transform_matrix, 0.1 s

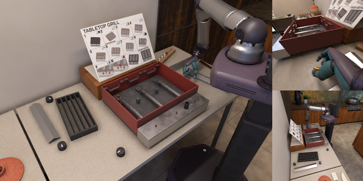R 303 -210 50, -43 51 -75, 79 62 -3, 20, tips 15 22 124, 15 71 125, 7 44 74, -10 40 66, -21 39 60. Base. Camera 57 907 833, 39 -67 -64, -86 -51 1
matrix: -0.445 0.786 -0.428 0.303 0.603 0.617 0.506 -0.210 0.662 -0.033 -0.749 0.050; gripper: 0.020; thumb: 0.015 0.022 0.124; index: 0.015 0.071 0.125; middle: 0.007 0.044 0.074; ring: -0.010 0.040 0.066; little: -0.021 0.039 0.060
base: 0.000 0.000 0.000

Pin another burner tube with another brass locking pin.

matrix: -0.490 0.735 -0.468 0.305 0.531 0.678 0.509 -0.210 0.692 0.000 -0.722 0.043; index: 0.015 0.072 0.125; ring: -0.010 0.041 0.066
